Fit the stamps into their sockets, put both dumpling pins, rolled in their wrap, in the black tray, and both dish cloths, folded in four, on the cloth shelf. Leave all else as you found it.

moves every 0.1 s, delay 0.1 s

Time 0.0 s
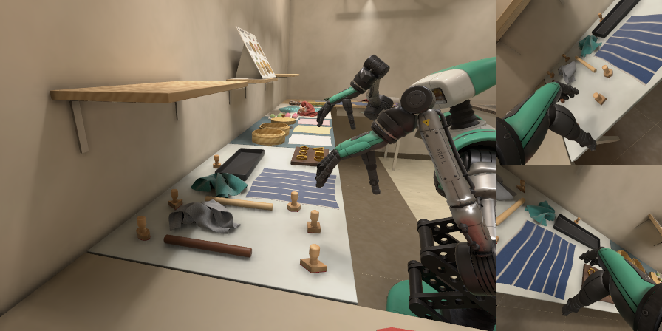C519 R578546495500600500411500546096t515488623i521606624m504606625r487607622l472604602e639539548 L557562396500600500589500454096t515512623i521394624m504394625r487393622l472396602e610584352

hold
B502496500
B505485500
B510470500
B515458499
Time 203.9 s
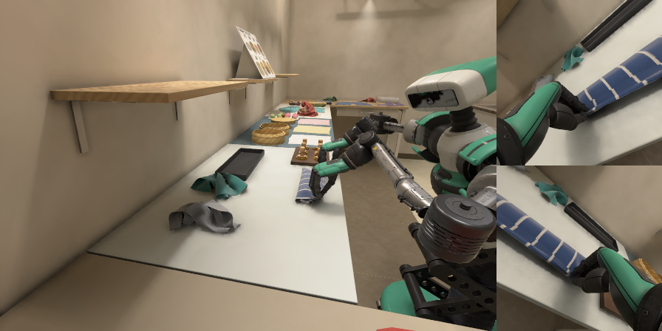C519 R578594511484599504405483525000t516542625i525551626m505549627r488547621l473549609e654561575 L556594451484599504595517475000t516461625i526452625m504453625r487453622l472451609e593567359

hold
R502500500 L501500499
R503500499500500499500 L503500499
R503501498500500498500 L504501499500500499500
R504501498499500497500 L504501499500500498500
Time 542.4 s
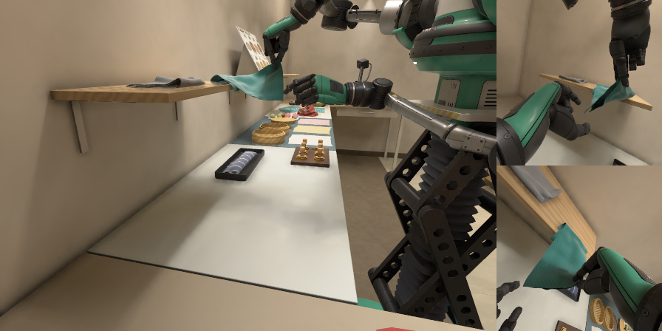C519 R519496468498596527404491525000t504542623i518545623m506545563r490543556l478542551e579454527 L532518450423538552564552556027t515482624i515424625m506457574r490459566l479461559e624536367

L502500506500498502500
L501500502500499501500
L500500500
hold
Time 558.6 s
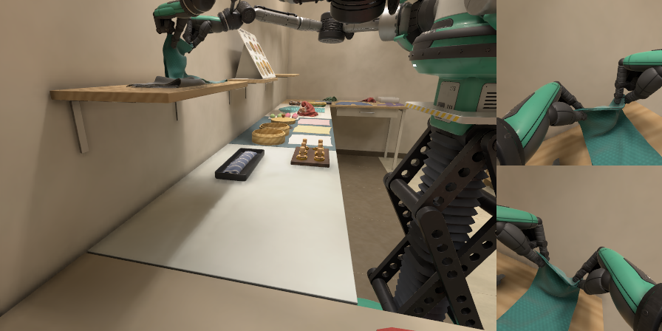C519 R451481488450582471413454519000t504541623i518544623m506545563r490543556l478542551e576464525 L444480466471582549585546473000t516460626i518446626m506455562r490457556l478459551e548466389

Le500501500
R500498499 L501498500
hold
hold
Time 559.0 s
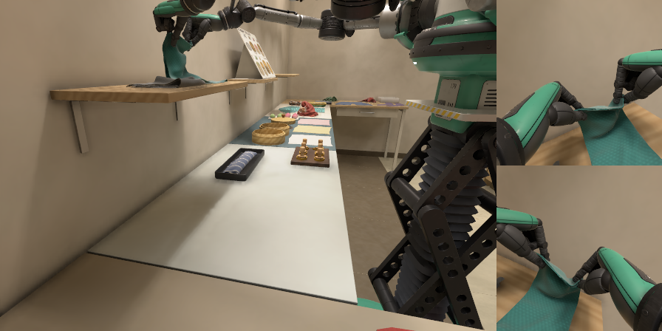C519 R450481487449581471414453519000t504541623i518544623m506545563r490543556l478542551e576462525 L444480466470582549584547474000t516460626i518446626m506455562r490457556l478459551e548465389

hold
L500499500
R501499500
R502500500 L502500499
R504501499 L504501499
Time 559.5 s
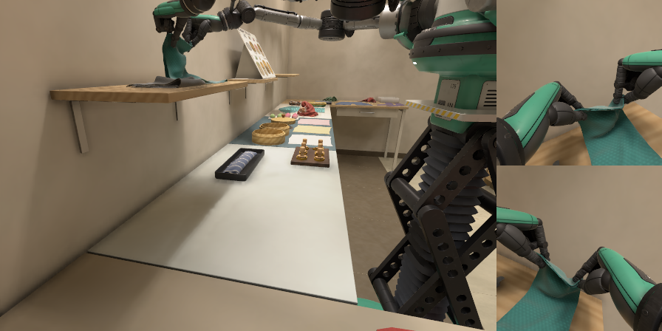C519 R450481487449581471414453519000t504541623i518544623m506545563r490543556l478542551e576462525 L444480466470582550584547474000t516460626i518446626m506455562r490457556l478459551e548465389

R506502499 L505502498
R507503498 L507503497
R509504498 L510504496
R510505498 L512505496e496509479
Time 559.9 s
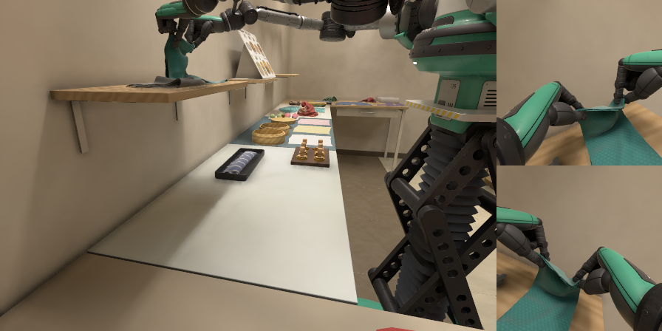C519 R453482487449581471414453519000t504541623i518544623m506545563r490543556l478542551e577463526 L446481465470582549584547474000t516460626i518446626m506455562r490457556l478459551e547468384

R511505498 L512506496e496506481
R511506497 L511507497
R510507497 L511507497
R509507497 L512508497
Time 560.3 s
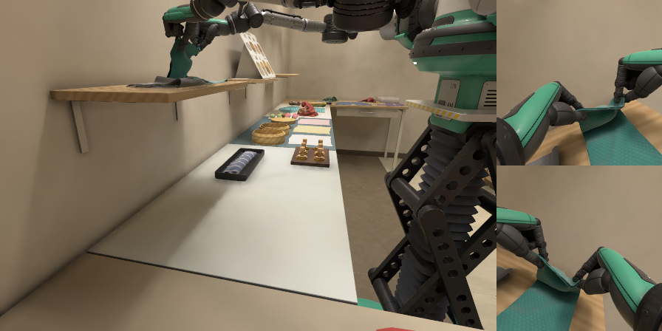C519 R457485486449581471414453519000t504541623i518544623m506545563r490543556l478542551e580465529 L451484464470581549584547474000t516460626i518446626m506455562r490457556l478459551e546472375

R509507497 L511508497
R510508497 L510508497
R509508498 L510507497
R509507498 L510508496
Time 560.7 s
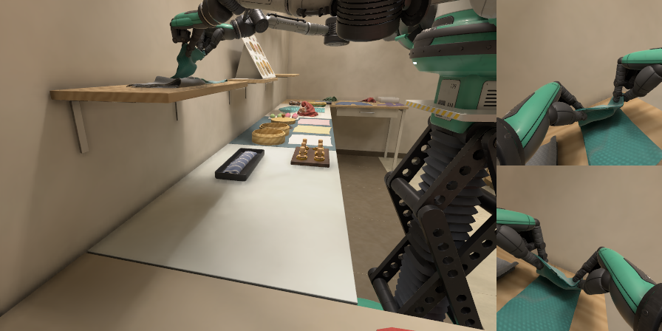C519 R461488485449581471414453519000t504541623i518544623m506545563r490543556l478542551e583467532 L456487463470581550584547474000t516460626i518446626m506455562r490457556l478459551e546476370

R509508498 L510508497
R509509497 L509509498
R508509497 L508509499
R508509498 L508510498
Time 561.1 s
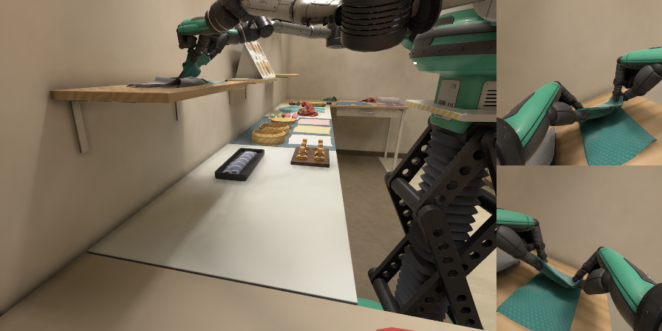C519 R465492484449581471414453519000t504541623i518544623m506545563r490543556l478542551e585469534 L460491461470581550584547474000t516460626i518446626m506455562r490457556l478459551e547480365

R508509498 L508511497
R508509497 L508510498
R508509497 L508510498
R507508497 L507509498
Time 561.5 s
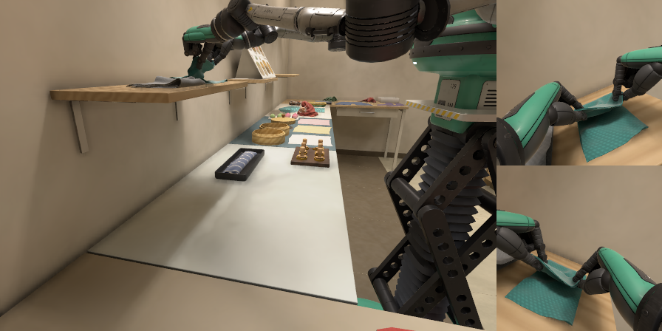C519 R468496483449581471414453519000t504541623i518544623m506545563r490543556l478542551e588471535 L463496461470581550584547474000t516460626i518446626m506455562r490457556l478459551e548483363

R507508498500500501500 L507509498500500501500
R507506498 L506508498
R506506499 L505507499e502503495
R504505499 L504505499e501501496
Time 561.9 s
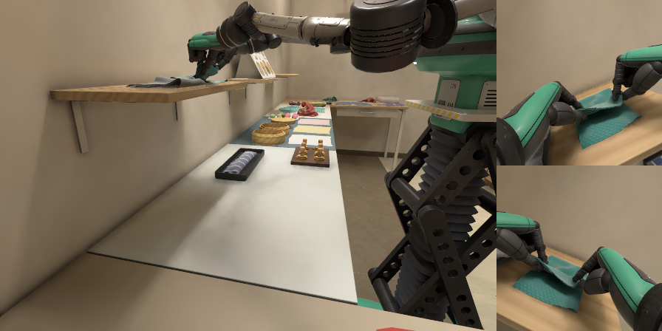C519 R471499482448581471414452519000t504541623i518544623m506545563r490543556l478542551e590473536 L466500460469581549584548474000t516460626i518446626m506455562r490457556l478459551e550487360

R502503500500500501500 L503503499e501502497
L502502499e501502498
L501500500e501501499
Le501500499
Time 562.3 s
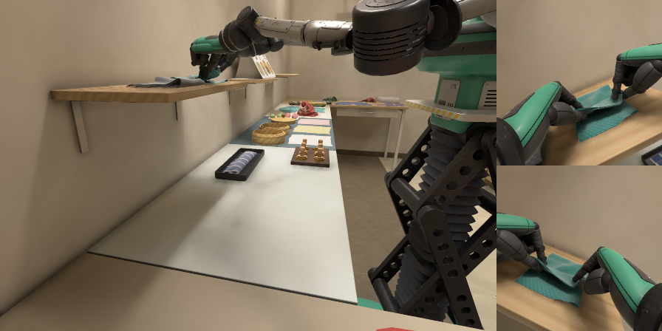C519 R472501482448580471415451519000t504541623i518544623m506545563r490543556l478542551e591474537 L467502459469581549584548474000t516460626i518446626m506455562r490457556l478459551e550488359

hold
L501500500500500501500
hold
hold
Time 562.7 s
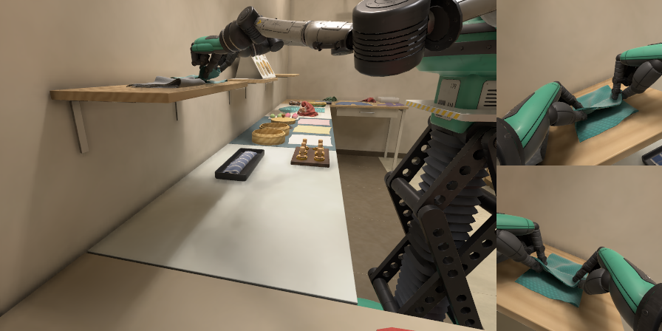C519 R472501482448580471415451519000t504541623i518544623m506545563r490543556l478542551e591474537 L468501459468581549583549474000t516460626i518446626m506455562r490457556l478459551e550488359

L500499500
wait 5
R501500500t512515496i501491496
R502500500t512506499i500500499m500499503r500499502l500500501 L501500499t500492497i499507497m500501503r500501502l500501501
R502500500t511491501i498516503m500500506r500498506l501499503 Lt500506499i498491500m500501506r500502506l501502505
Rt509482501i495525503m500498508r501496507l501498507 L501500499t500515498i497482500m500503509r500503507l501503506
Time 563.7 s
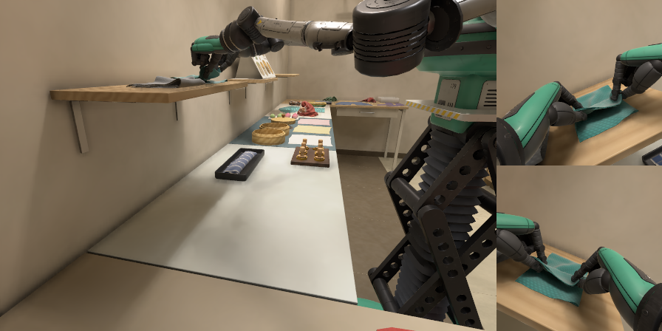C519 R473501482448580471415451519000t505542623i520543623m506544565r490542557l478542552e591474537 L468501459468581550583549474000t515461626i517447626m507456564r490458557l478459551e550488359

R501500500t511480501i496524502m500499508r500498507l500498504 Lt500516498i498482499m500501508r500501507l501501507
Rt506486500i496520498m500500506 L501500500i499488499m500501504
Rt501495500i498509499m500500502r500501503l500500502 Lt500505499i500497499m500500502r500500502
Ri499503500m500500501 Lt500501500m500499502r500500502l500500501
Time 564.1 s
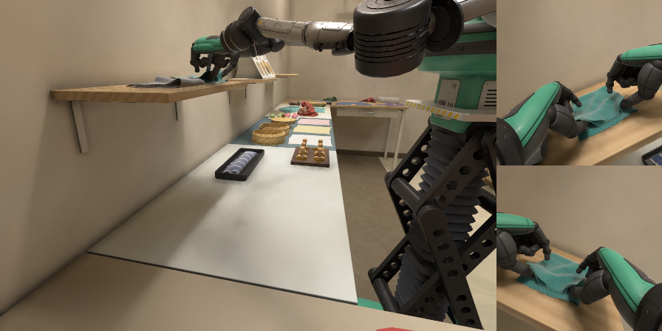C519 R473501482448580471415451519019t516523624i515569625m506543574r490540564l478540556e591474537 L468501459468581550583549474018t515476624i515429625m507457572r490460565l479461559e550488359

Li500501500l500500501
R501500499t499501500l501500501
R503500499 L501499499
R505500500 L504499498500500499500
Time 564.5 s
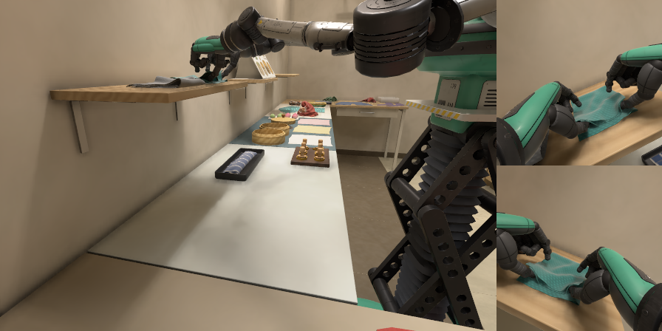C519 R473501482448580471415451519018t515523624i515571625m506543574r490540566l479540559e591474537 L468501459468581550583549474019t515477624i515430625m507457574r490460566l479461560e550488359

R507500501500500499500l500499501 L506500496
R511500501 L509499495
R514500502500500499500 L512499495500500499500
R516500502500500499500 L514499495
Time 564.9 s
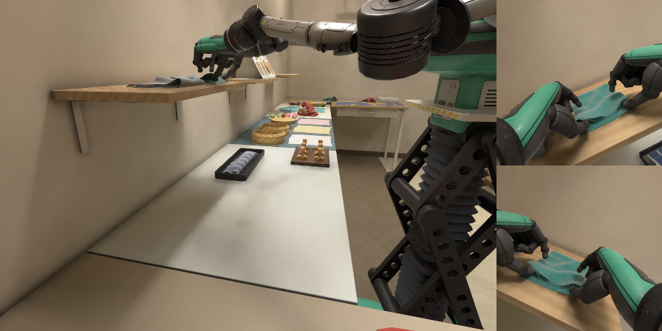C519 R477501482449581471414452519018t515523624i515570625m506543574r490540566l479539560e593474539 L471501458469581550584548474019t515476624i515430625m507456574r490460566l479461560e551489356

R517499501500500499500 L515499495500500499500
R518499500500500498500 L515499495499500498500
R517499500 L515499495e502499489
R516499500499500498500 L516499494500500498500
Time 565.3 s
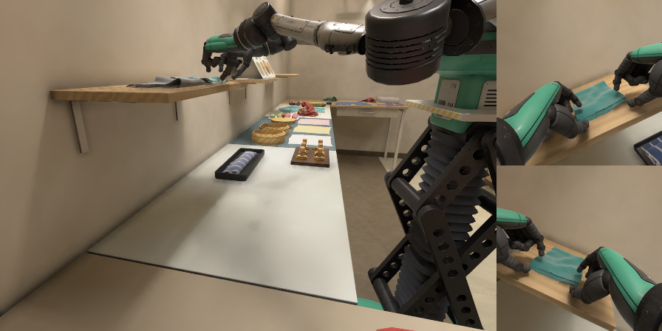C519 R485501483450582471413454519018t515523624i515570625m506543574r490540566l479539560e599474542 L478501455471582549585546474019t515476624i515430625m507456574r490460566l479461560e552491352

R516498499 L515498493
R516497499500500498500e511493506 L515496493499501498500
R516496500500499498500 L514495493
R515494500499499498500 L514494493499500498500
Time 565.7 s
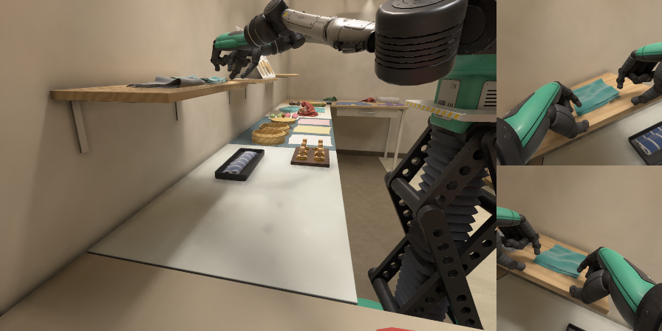C519 R492500482452583471412456520018t515523624i515570625m506543574r490540566l479539560e603472544 L484500452473583549586544473019t515476624i515430625m507456574r490460566l479461560e554490347

R515493500499500498500 L513495492
R514493500500500498500 L513493492500500498500
R514493500500500498500 L512493490500500497500
R514493500499500498500 L512493490
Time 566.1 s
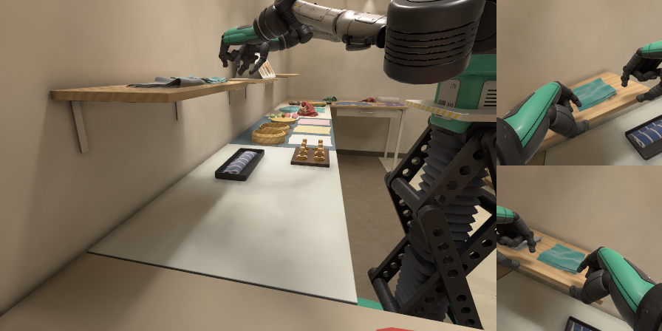C519 R498498482454584470411459520018t515523624i515570625m506543574r490540566l479539560e608470546 L490497449475584548587541474019t515476624i515430625m507456574r490460566l479461560e555490343

R515493500499500498500 L512493490499500498500
R516494502500500498500 L512494491499501498500
R517494503500500497500 L512494490499501498500
R516494503 L512495490499500497500
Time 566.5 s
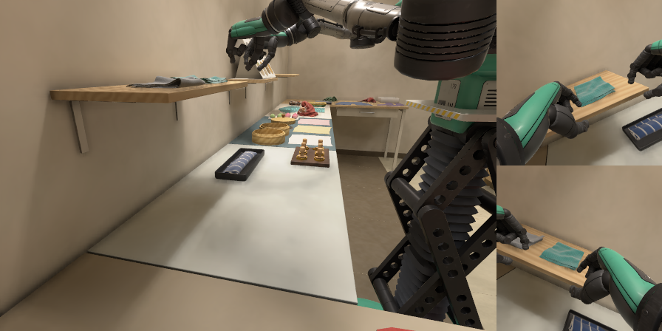C519 R505495483457585470410461520018t515523624i515570625m506543574r490540566l479539560e613468548 L495495445477585548588539473019t515476624i515430625m507456574r490460566l479461560e556489338

R515495502499500498500 L511496489e503493489
R515496502499500497500 L511496488499500498500
R515497503 L510497488499500497500
R515498504500499498500 L510497488
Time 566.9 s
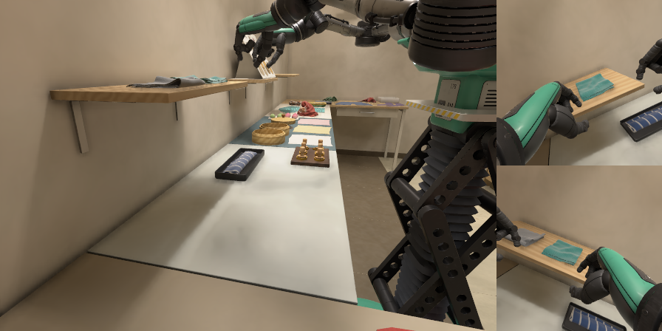C519 R512493484459586469409465521018t515523624i515570625m506543574r490540566l479539560e619466549 L501493440480586546590535473019t515476624i515430625m507456574r490460566l479461560e558486333

R515498504499499497500 L510497487500500498500
R514498504499500497500 L510497486499500497500
R513498505499500497500 L510498486499500497500
R513497504 L510498487499501498500
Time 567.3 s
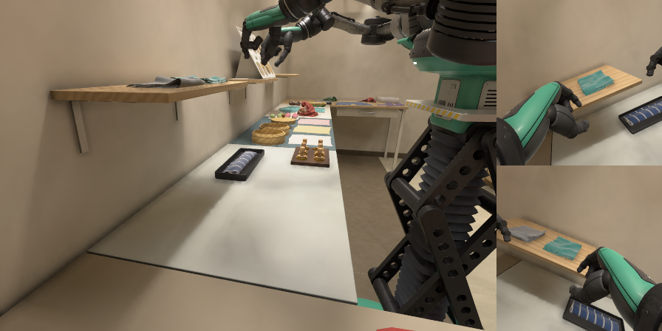C519 R518492486463587468408468521018t515523624i515570625m506543574r490540566l479539560e625464550 L505492434483587546591532473019t515476624i515430625m507456574r490460566l479461560e561485328

R514497504500500498500 L509498487499501498500
R513498504500500498500 L509498488499500497500
R511498503499500498500 L508499491
R508499502 L506499494
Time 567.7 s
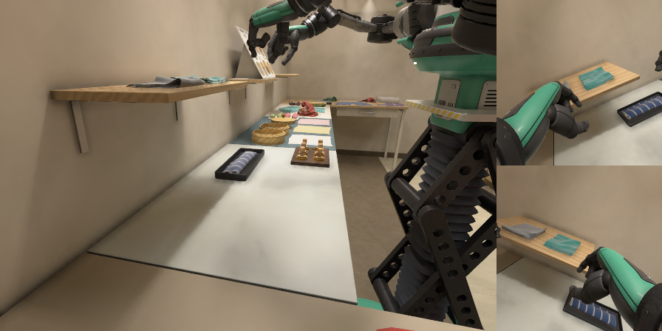C519 R524491488465588467407471521018t515523624i515570625m506543574r490540566l479539560e631463551 L509491428486588545592528472019t515476624i515430625m507456574r490460566l479461560e564484323

R505500502500500499500 L504498496500500499500
L502499498
L501499499
hold
hold
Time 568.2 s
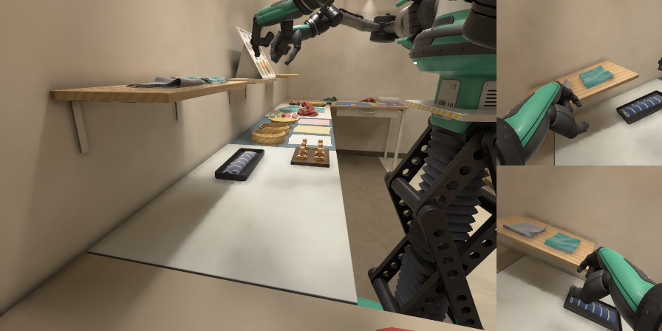C519 R526491488466588467406472521018t515523624i515570625m506543574r490540566l479539560e634462550 L511491427487588545592528472019t515476624i515430625m507456574r490460566l479461560e566483321

hold
R501501500500500499500t500494500i500506500 L501500500t500506500i500494500
R502503500t500489500i500511500 L501501498499500499500t500512500i500489500
R502505501501501498500t500484500i500516500 L502503495t500516500i500484500
R503507501502501497500t500482500i500517500 L503504492499499498500t500518500i500483500
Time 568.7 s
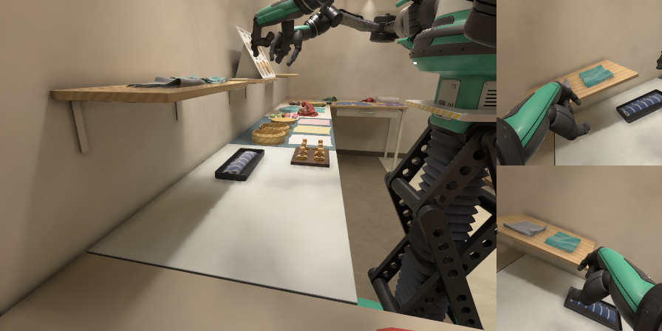C519 R527492489467588467406473521029t515516624i515578625m506543574r490540566l479539560e634462550 L511491426488589544592527472030t515484624i515422626m507456574r490460566l479461560e566483321

R505510501502501495500t500481500i500518500 L505506489498499497500t500518500i500482500
R506514501502502494500t500482499i500515499 L506506488497499497500t500518499i500483499
R506515501502502495500t500486498i500513498 L506506487497498497500t500515498i500487498
R506515501503501495500 L506507487497498496500i500493498
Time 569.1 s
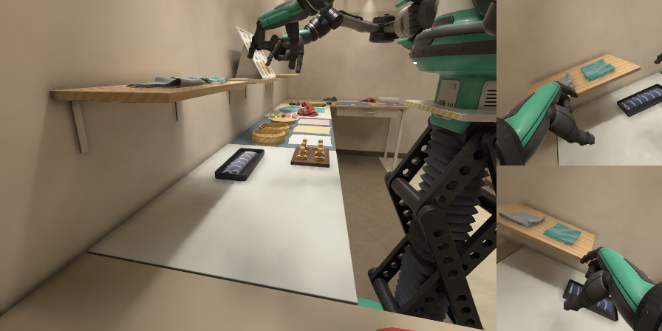C519 R529497489473592470405479523063t515493624i515600625m506543574r490540566l479539560e633462550 L514494421490591541594522473064t515506624i515399625m507456574r490460566l479461560e568482318

R506515501503501494500 L506507487497499496500
R506515501502502494500 L505507487497499497500
R505512502502502495500 L505506490498499497500
R504509501502501496500 L504504492498499498500
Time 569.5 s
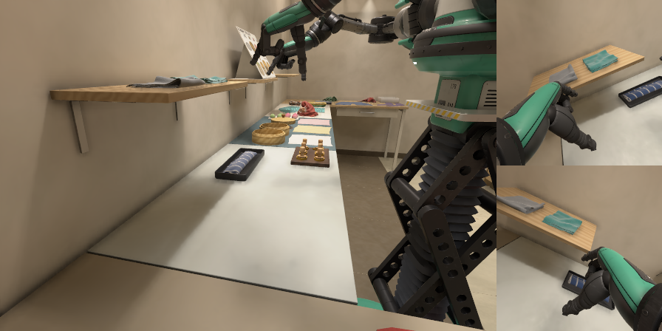C519 R532504490480595474404486524071t515488623i515606624m506543574r490540566l479539560e632463551 L516497416494593537595516474071t515513623i515398625m507456574r490460566l479461560e571481314

R503506501501501497500 L503502494
R502503501 L502502496499500499500
hold
R500500500
